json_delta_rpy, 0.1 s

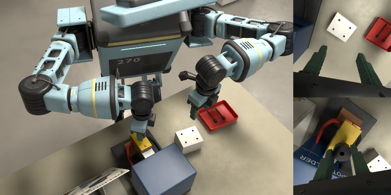R 439 -63 199, 0 0 -100, -90 43 0, 33. L 421 149 251, 0 0 -100, -51 86 0, 58. Base. Camera 966 -173 1091, -60 14 -79, 21 98 2

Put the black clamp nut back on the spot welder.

{"right": {"grip": 0.22}}
